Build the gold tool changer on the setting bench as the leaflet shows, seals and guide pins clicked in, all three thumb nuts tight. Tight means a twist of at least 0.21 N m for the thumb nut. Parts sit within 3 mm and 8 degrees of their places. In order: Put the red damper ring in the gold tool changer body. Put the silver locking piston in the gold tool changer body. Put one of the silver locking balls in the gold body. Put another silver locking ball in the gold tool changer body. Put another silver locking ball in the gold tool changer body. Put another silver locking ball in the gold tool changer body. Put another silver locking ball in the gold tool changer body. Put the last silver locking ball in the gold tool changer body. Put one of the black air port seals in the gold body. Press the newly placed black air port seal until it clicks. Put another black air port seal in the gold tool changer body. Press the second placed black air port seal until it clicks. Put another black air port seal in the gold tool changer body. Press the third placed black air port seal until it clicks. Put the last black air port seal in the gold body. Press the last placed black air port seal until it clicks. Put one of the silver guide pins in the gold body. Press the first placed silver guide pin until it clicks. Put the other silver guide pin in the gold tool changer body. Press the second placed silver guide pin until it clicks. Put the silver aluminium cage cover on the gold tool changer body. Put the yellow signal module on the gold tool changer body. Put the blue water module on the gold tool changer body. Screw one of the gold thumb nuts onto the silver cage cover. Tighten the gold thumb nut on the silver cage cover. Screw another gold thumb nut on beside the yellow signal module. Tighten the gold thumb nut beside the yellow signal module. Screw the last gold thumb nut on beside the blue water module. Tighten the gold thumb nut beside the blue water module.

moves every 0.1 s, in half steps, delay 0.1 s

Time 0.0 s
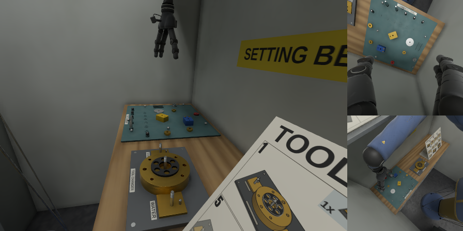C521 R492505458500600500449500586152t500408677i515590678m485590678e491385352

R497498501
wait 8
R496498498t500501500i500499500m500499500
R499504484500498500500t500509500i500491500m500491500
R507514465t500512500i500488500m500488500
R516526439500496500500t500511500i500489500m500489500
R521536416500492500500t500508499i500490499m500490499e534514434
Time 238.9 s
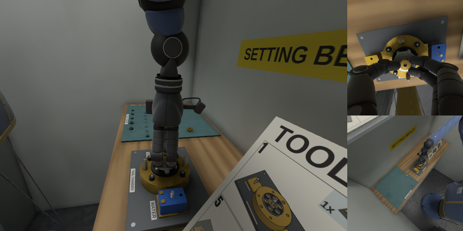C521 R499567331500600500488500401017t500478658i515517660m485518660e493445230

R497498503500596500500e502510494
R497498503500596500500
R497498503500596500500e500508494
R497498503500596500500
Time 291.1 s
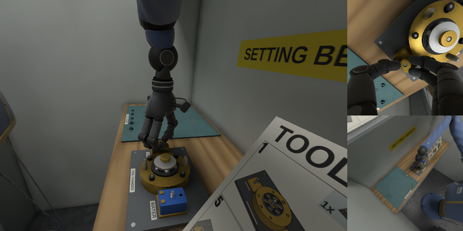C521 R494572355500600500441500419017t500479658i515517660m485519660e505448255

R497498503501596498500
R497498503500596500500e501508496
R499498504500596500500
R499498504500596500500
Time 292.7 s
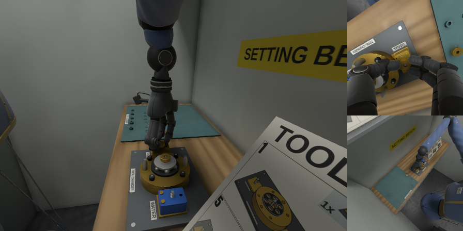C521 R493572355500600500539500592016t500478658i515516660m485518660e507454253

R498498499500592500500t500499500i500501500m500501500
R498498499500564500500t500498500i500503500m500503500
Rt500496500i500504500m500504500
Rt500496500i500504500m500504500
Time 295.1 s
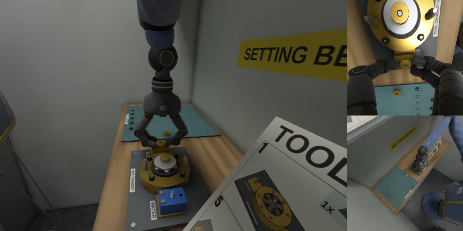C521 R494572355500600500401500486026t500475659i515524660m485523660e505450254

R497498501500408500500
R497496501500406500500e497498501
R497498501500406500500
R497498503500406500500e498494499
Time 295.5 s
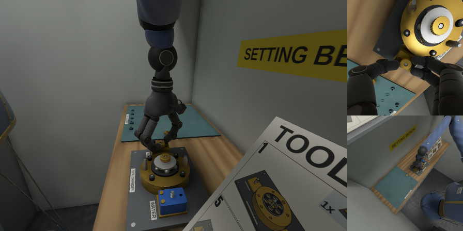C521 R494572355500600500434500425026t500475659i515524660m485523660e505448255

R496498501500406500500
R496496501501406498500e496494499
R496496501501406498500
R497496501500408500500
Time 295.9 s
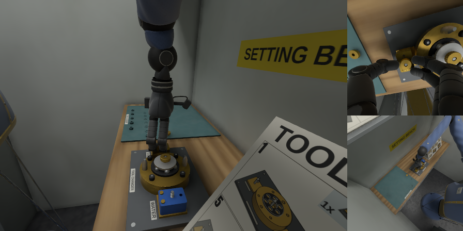C521 R494573355500600500500500400026t500475659i515524660m485523660e504446256

R497498501500406500500e497494497
R496498501500406500500
R496496501500406500500t500505500i500495500m500495500
R496496501498408499500e499496502
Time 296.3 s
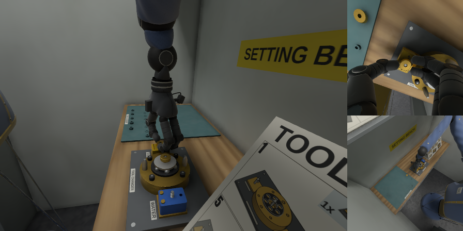C521 R494572355500600500565500424026t500475659i515524660m485523660e504444256

R496498501500414500500t500505500i500495500m500495500
R496498501500446500500t500498500i500494500m500495500
R498498499i500495500m500499500
Rt500500499i500499499m500499499
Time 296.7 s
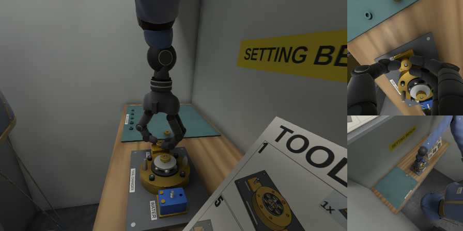C521 R493572355500600500596500472018t500479659i515518661m485520661e504444257

R497498501500500500500t500503498i500499498m500499498
R496498501t500505498i500498498m500498499
Ri500499499
R497498501500506500500i500497499m500497499e499498497
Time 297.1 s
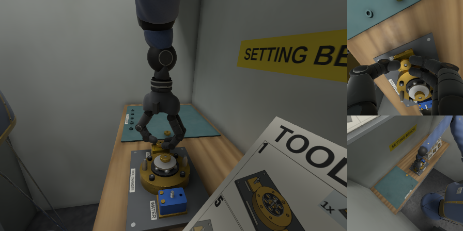C521 R494572355500600500596500474017t500479658i515518660m485519660e504444256

R497498501500540500500t500507497i500494497m500493497e501502498
R497498501500578500500t500511495i500491496m500490496
R497498501500594500500t500511494i500491495m500489495e503514492
R497498501500596500500t500513493i500489494m500487494
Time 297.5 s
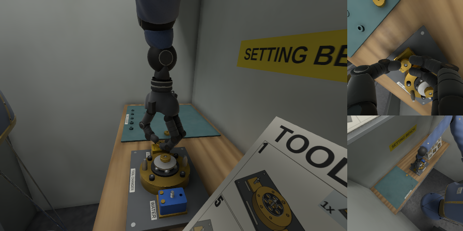C521 R494572355500600500579500439016t500480658i515517660m485520660e504444256

R497498501501598498500t500515491i500487493m500486492e502512494
R497498501501596498500t500515492
R497498501500596500500t500516491i500486493m500484492
R497498501500596500500e503512492
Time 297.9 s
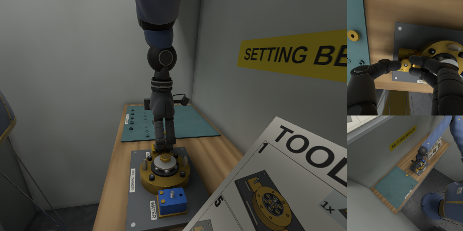C521 R494572355500600500517500402016t500480658i515518660m485520660e504446256

R497498501500596500500
R497498501500596500500e503512492
R497498501500596500500
R497498501500596500500e502512494
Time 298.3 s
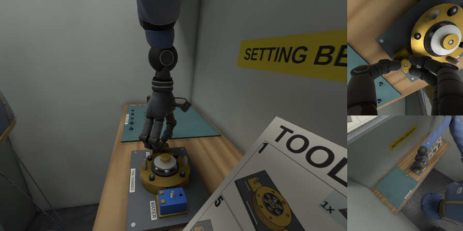C521 R494572355500600500447500415016t500480658i515517660m485519661e505448255

R497498501500596500500
R497498501501596498500e503512492
R497498503501596498500
R497498503500596500500e502512494
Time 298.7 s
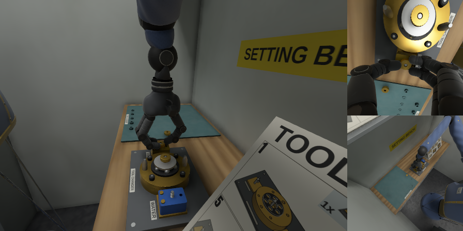C521 R494572355501600500404500473016t500480658i515517660m485519661e505449254

R497498503500596500500
R497498503500596500500e502512494
R497498503500596500500
R497498503500594500500e503510492
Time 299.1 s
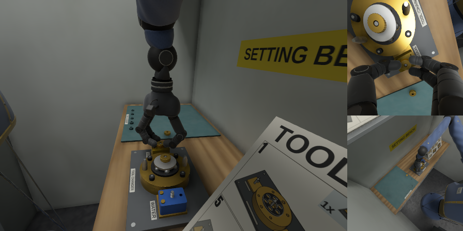C521 R494572354500600500410500544016t500480658i515517660m485519661e506451254

R497498503500594500500
R499498504500592500500e502512494
R499498504501592498500
R499498504501564498500
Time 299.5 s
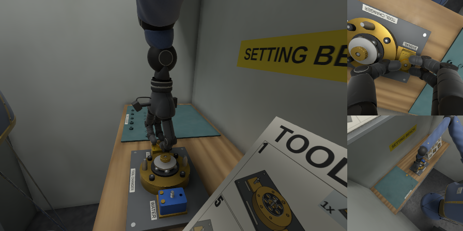C521 R494573354500600499460500592016t500480658i515516660m485519661e506453254

R501498503500528500500
Rt500515493m500483491
hold
hold
R501498503500530500500e499502496
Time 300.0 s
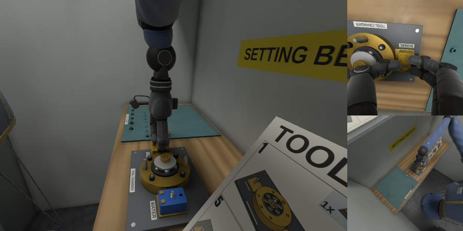C521 R493572354500600499479501598015t500480658i515515661m485520661e506454253

R501498503502570501500
R501498503501568498500e501508492
R503498503501534498500
hold
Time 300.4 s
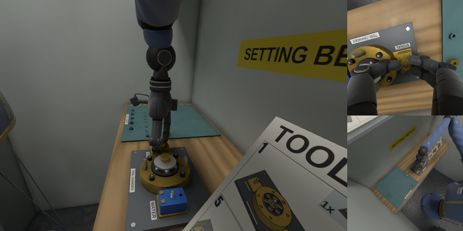C521 R493572354500600500513500599015t500480658i515514661m485521661e506454253

Rm500481489
Rt500514494i500491493m500482490
Rt500507497i500496497m500491496
Rt500499500i500501500m500500501
Rt500498500i500502500m500502500
Rt500497500i500504500m500503500
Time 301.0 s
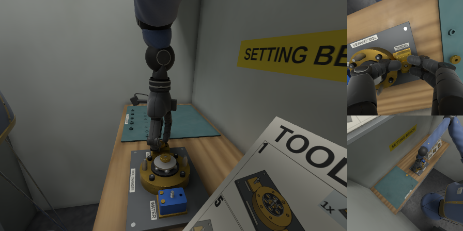C521 R493572355501600499517500599015t500480658i515513661m485521661e506454254

Rt500496500i500506500m500505500
Rt500495500i500512500m500504499
Rt500497501i500514501m500501499
Rt500499501i500515501m500499499
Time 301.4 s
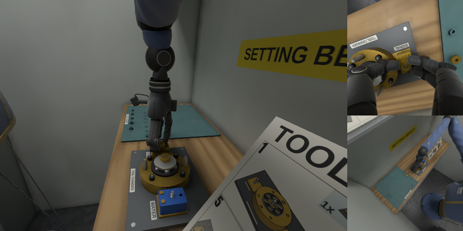C521 R493573355500600500517500599022t500476658i515514659m485525661e507454253

Ri500505501
Rt500501500i500499500
Rm500499500
Ri500497500
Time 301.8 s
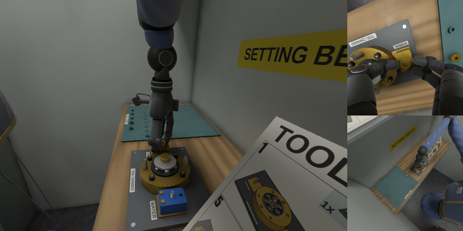C521 R494573355501600500517500598028t500475659i515526660m485525661e506454253

hold
Ri500499500
hold
R497488501
R497476501t500499500i500501500m500501500e491480495
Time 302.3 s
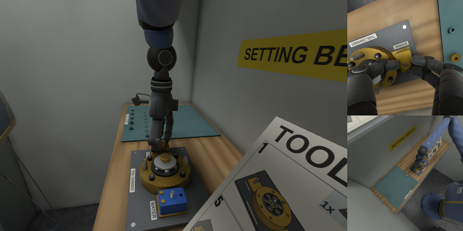C521 R494572355501600500517500598026t500475658i515523660m485524660e506454253

R498470512500482500500e491468507
R500472530500454500500e497472525
R504484542498436499500t500499500e506480536
R507492545500432500500e508492543
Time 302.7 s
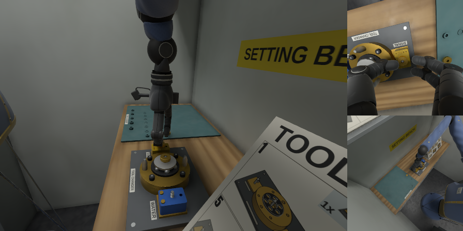C521 R494567358500600500501500600028t500474658i515524660m485525661e505448256

R503498544500432500500e509494539
R504502542500430500500e508494541
R501502543500430500500e508496543
R502502546500430500500e508498543
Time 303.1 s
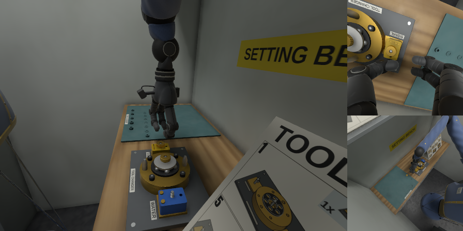C521 R496567367500600500451500587028t500474658i515524660m485525661e507445266

R503504544501432498500e506496541
R505506544501430498500e506496543
R503506544500430500500e505498544
R503508544500430500500e504498542
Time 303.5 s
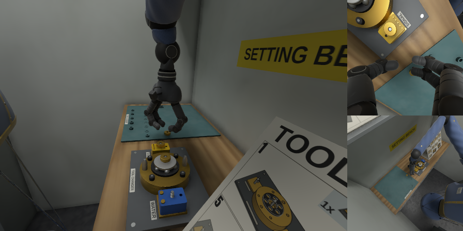C521 R497569377500600499413501550029t500474658i515524660m485525661e508443277

R503510544503432499500e503498539
R504510542503434499500e503498539
R503512539500436500500
R502514535500444500500
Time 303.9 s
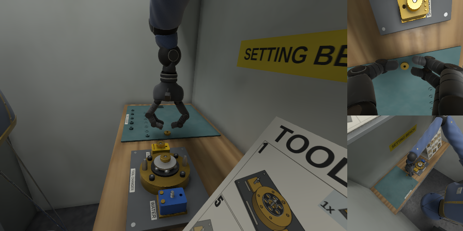C521 R498572386500600500400500499029t500474658i515524660m485525661e508442288

R501514526501458498500
R500516517501472498500
R498514510502486501500
R499508504502496501500
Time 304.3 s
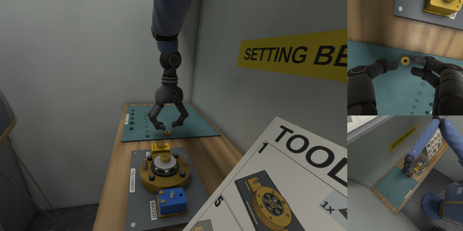C521 R499575392500600499406500466029t500474658i515524660m485525661e509443295

hold
R497498501501500498500
R497498501
hold
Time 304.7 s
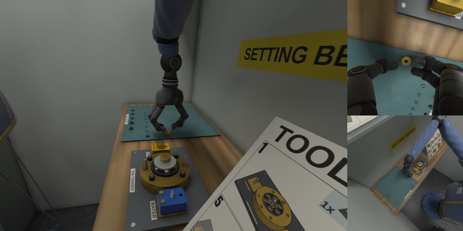C521 R499577393500600500407500464029t500474658i515524660m485525661e509444295

hold
R496500501
R496512501
R496522501e505516510
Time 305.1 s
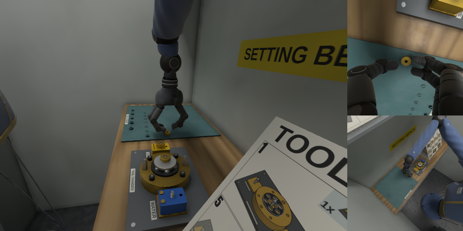C521 R499578393500600500407500464029t500474658i515524660m485525661e509444295

R497524501e505514508
R497518501
R496508501
hold
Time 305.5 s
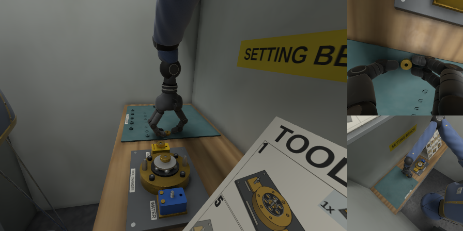C521 R499583393500600500407500464029t500474658i515524660m485525661e510446297

hold
Rt500505500i500495499m500495499
hold
Rt500505500i500495500m500495500
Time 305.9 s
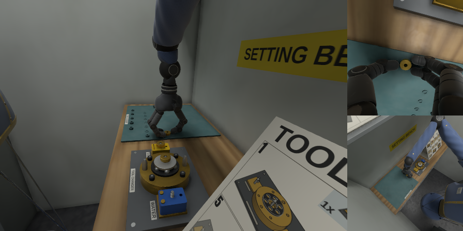C521 R499583393500600500407500464024t500476658i515522660m485523660e510446297

Rt500503500i500495500m500495500
Rt500498500i500500501m500495500
Rt500498500i500499500m500499500
Rt500501499i500499499m500500499
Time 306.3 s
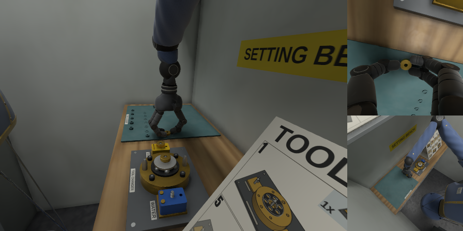C521 R499583393500600500407500464019t500477659i515519661m485518660e510446297

Ri500498499m500500499
Ri500499499m500500499
Rt500502499i500498499m500499499
hold
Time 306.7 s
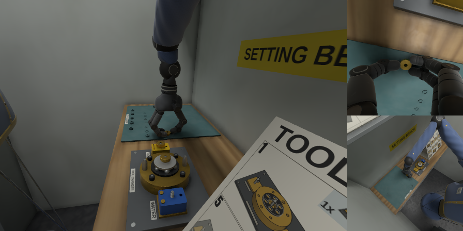C521 R499583393500600500407500464019t500478658i515519660m485519660e510447297

Rt500503499m500498500
hold
R497496501i500498499
R498486499i500497499
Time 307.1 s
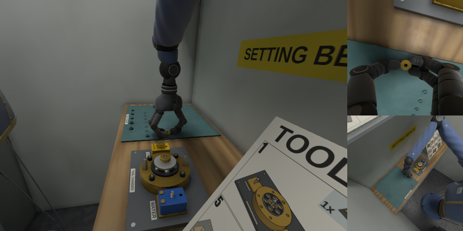C521 R499583393500600500407500464018t500478658i515519660m485518660e510447297

R498474495500496500500m500498499
R498458476500480500500
R501448451498462499500t500503499m500497499
R501450426498446499500e480462420
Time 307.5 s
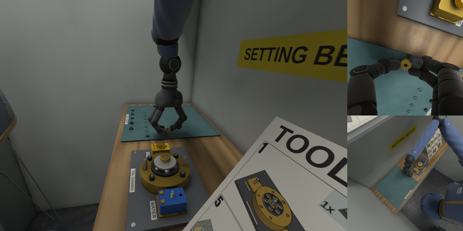C521 R499576389500600500411501455017t500478658i515518660m485518660e509444293

R500460413500436500500i500497499e478472409
R502470407500430500500t500504498e485502395
R503474405497430501500e491524390
R503478405497430501500
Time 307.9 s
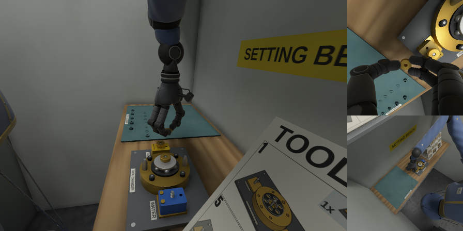C521 R500569370501600501443501418017t500479658i515518660m485518660e505438273

R504476408498430499500
R502476407498430499500
R500476406498430499500e463504403
R503476405498428499500
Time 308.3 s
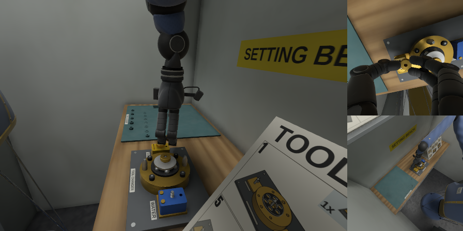C521 R501564349500600501493501400017t500479658i515518660m485518660e500441249

R502476407498428499500
R503478405496430501500
R501480404496430501500e454526404
R501486409498430499500e452534410
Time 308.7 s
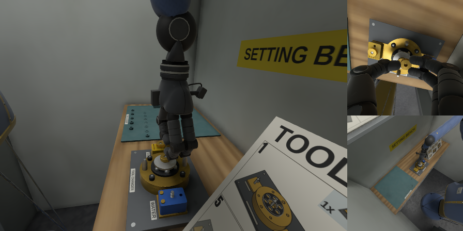C521 R502560328500600501546500411017t500479658i515518660m485518660e491445226

R502498413498434499500e456546416
R500518430496448499500e470548438
R501532451496462499500e484544458
R501534475497478501500e494528481
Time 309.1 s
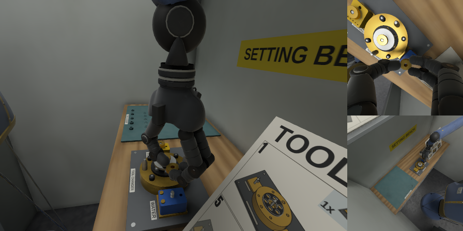C521 R503562311501600501580500440017t500479658i515518660m485518660e481454208

R499526491497492501500e500516489
R497516497
R496506499
R497500501
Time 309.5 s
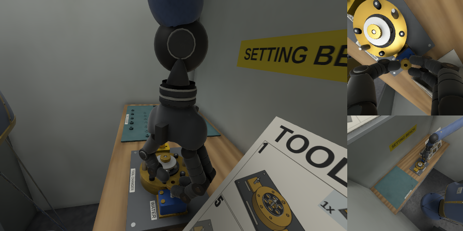C521 R503567308500600500584500445017t500479658i515518660m485518660e481457206

R497498501
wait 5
R497504501
R499512502
R499518502
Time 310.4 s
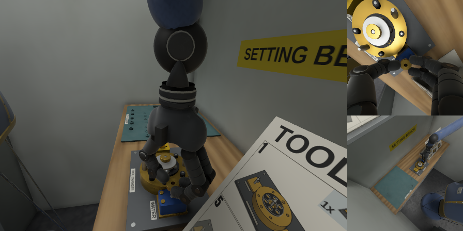C521 R503568308500600500584500445017t500479658i515518660m485518660e481458206

R497516501
R497508501
hold
R497496501501500498500t500503499i500498500
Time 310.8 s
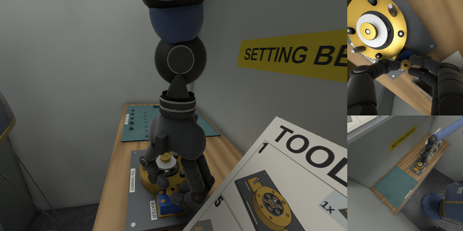C521 R503572308500600499584500445017t500479658i515518660m485518660e482459207

Rm500497498
hold
R499498502500506500500
R499496502500540500500
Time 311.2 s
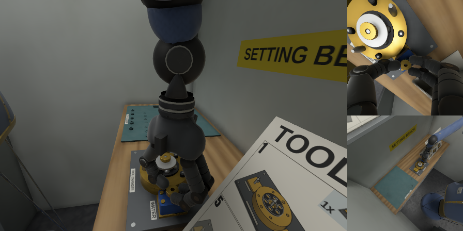C521 R503572308500600500584499445017t500479658i515518660m485518660e482459207

R499496502500576500500t500504498i500497499m500496498e499504497
R499498502500590500500
R499498502500594500500t500505498e499508496
R499496502500596500500m500495498
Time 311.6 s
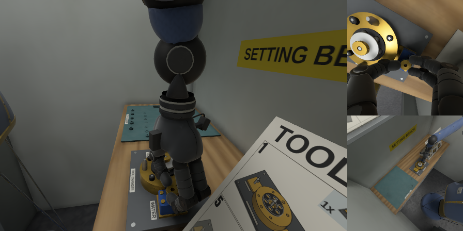C521 R504572308500600500550500413016t500479658i515517660m485518660e482460207

R499496502500594500500i500497499e499504497
R499498502500594500500
R499498502500596500500e498508493
R499498502500596500500
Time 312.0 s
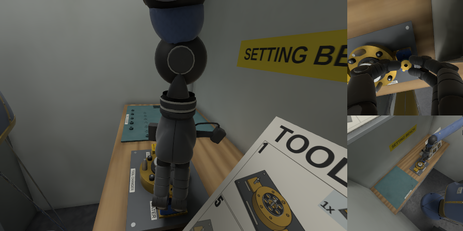C521 R504572308500600500481500402016t500480658i515518660m485518660e482460207

R497498501500594500500e498508495
R498498499500596500500
R498496499500596500500e498508495
R497498501500594500500
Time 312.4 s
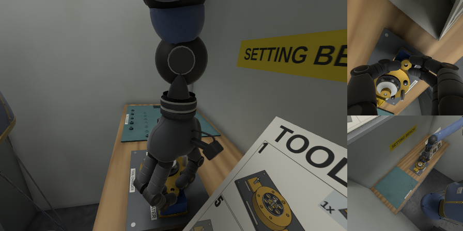C521 R504572308500600500420500439016t500480658i515518660m485518660e482461206

R497498501500594500500e499506497
R498496499500596500500
R497496501500594500500e498508495
R497498501500594500500
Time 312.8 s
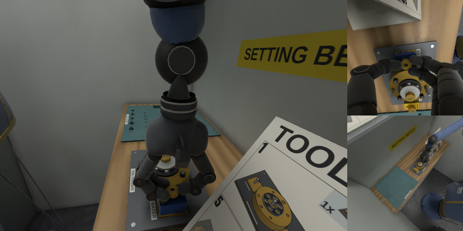C521 R504572308500600500400500507016t500480658i515518661m485518660e482462206

R497498501500594500500e499504497
R497496501500594500500
R497496501500594500500
R497498501500596500500e498510493
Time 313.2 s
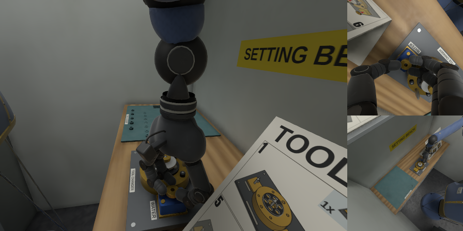C521 R504572308501600500429501571016t500480658i515518660m485518660e482462206

R497498501500594500500
R497496503500594500500e498508493
R497496501502596501500e495504496
R497498501502596501500
